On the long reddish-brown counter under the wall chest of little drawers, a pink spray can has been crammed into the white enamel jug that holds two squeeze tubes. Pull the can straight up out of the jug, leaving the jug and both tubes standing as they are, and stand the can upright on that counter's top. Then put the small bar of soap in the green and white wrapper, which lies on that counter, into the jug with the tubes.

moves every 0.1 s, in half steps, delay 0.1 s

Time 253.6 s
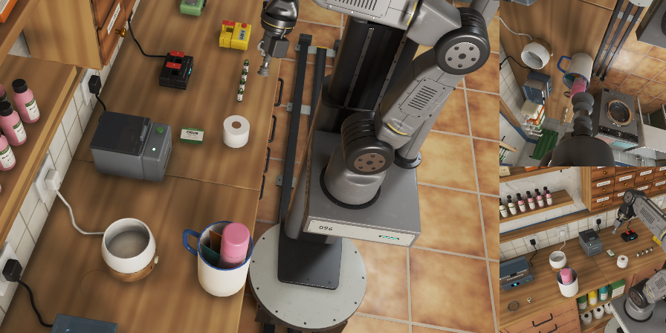C554 R526695451484593466592526529040e618666452

hold
R500502492502498501500
R499508481501496502500
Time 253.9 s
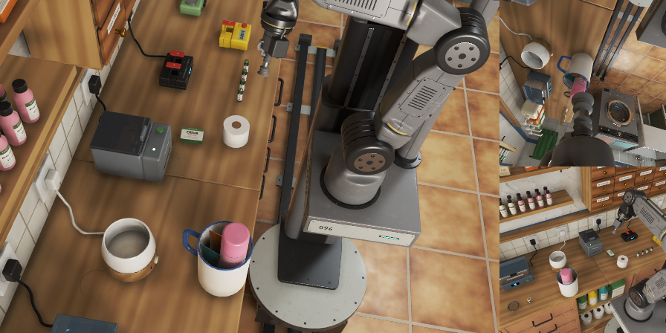C554 R526695451485593466592526530040e618666452

R497518460505494504500
R494530434509488507500
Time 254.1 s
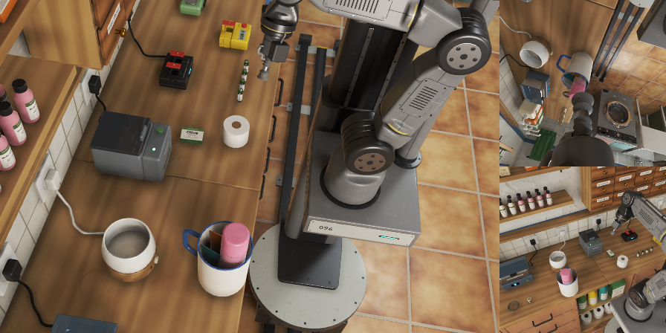C554 R526696448484593467591527532040e618666452

R492536417510484509500
R494538411512484510500
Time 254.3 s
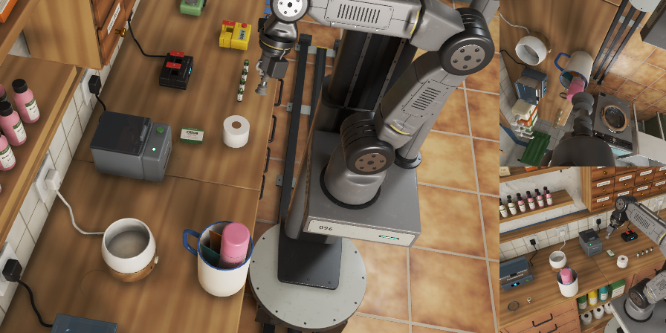C554 R525700440483594470588528538040e619666453

R495538407512482510500
R493540407512482510500
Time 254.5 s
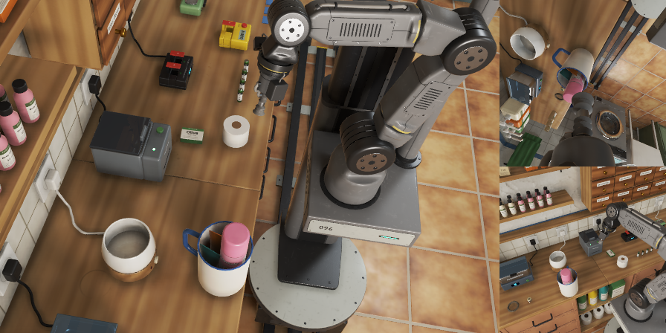C554 R524705427481595474584529547040e619666453

R492540409510482507500
R492540409509482507500
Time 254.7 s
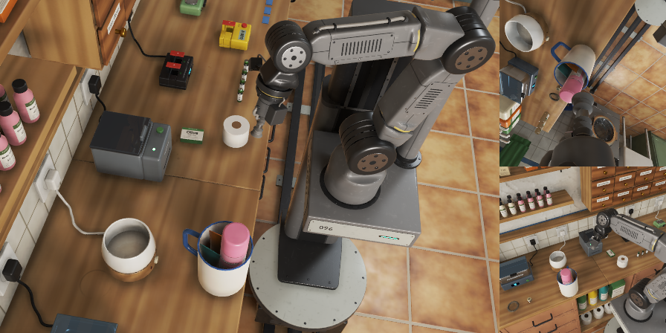C554 R524709419481595477580529552040e618666453

R490542408507482506500
R490542408507480506500
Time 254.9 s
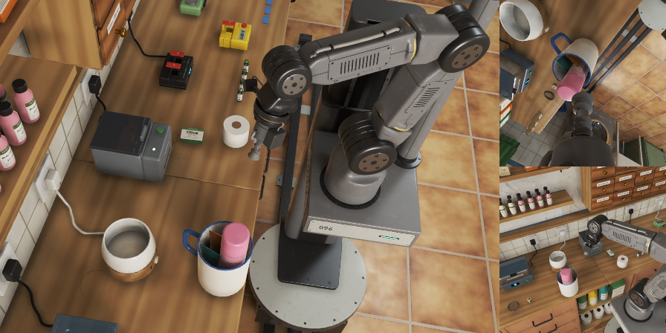C554 R522715406480596479575529560040e612664452

R490540410507482506500
R491538414505484505500
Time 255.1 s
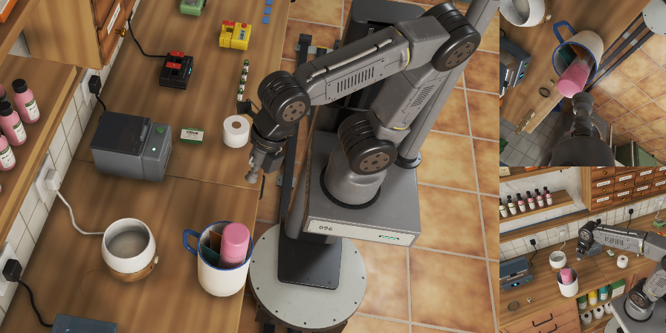C554 R521719396479596480569528566040e606663451

R492530431503486505500
R496520455501490502500
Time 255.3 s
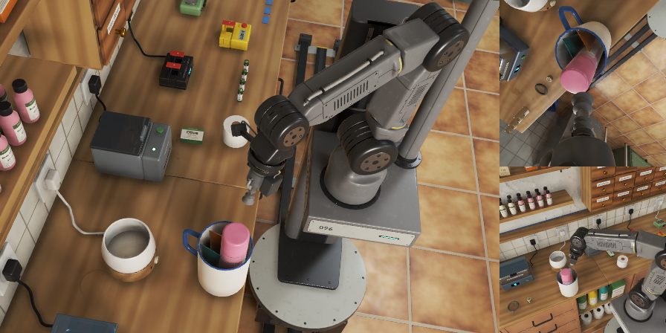C554 R521722389479596481566528569040e603663450

R498510479
hold
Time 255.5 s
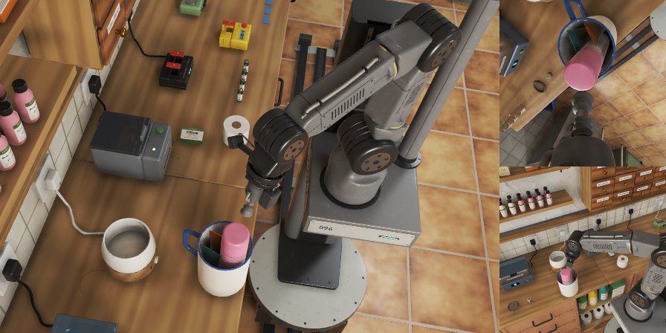C554 R520724385479596481564528572040e599662449

R500500500
hold
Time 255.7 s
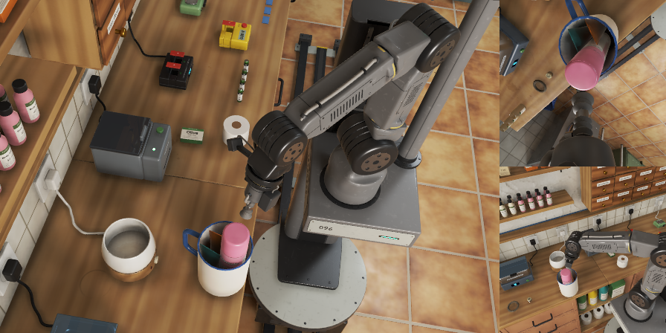C554 R520724385479596480564529572040e598662448

R500500500502500501500
R498504499502500499500
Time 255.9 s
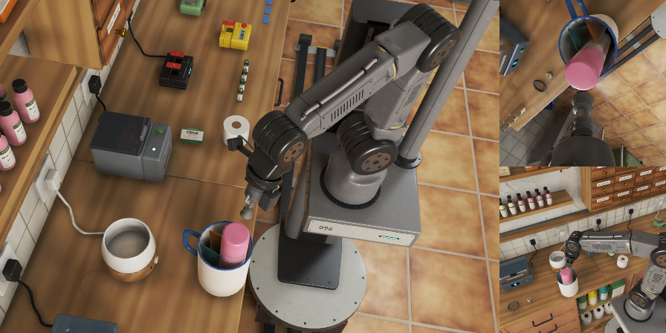C554 R520724385479596481564529572040e598662448

R497508497505500495500
R493518494510500488500
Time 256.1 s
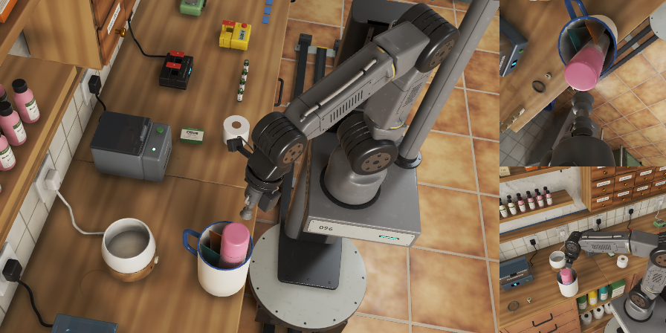C554 R520725385480596482564527572040e597662448

R490528493515500483500
R488536490520500481500
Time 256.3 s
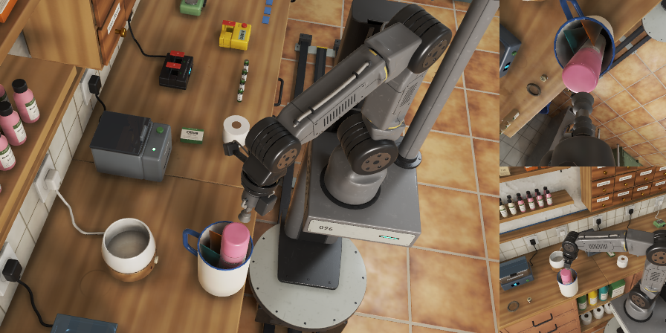C554 R519727384485598486565520573040e594662447

R489536489520500479460
R490532491516500482500
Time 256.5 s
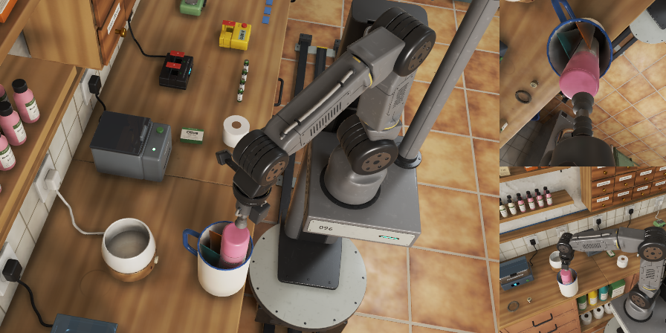C554 R518731383493600494566509574040e586663445

R495524496509500490500
R501520498503500497500
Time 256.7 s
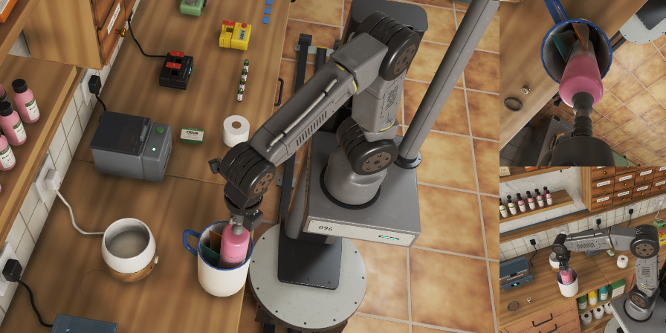C554 R517735382499600500567501574040e579664442

R501520498501500498500
R498514499
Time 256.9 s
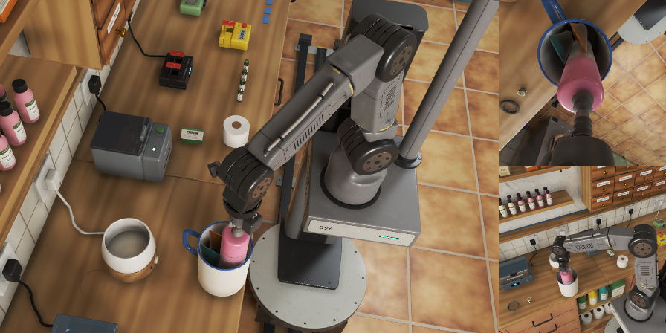C554 R517737382500600500567500575000e577664442

R500504500
hold
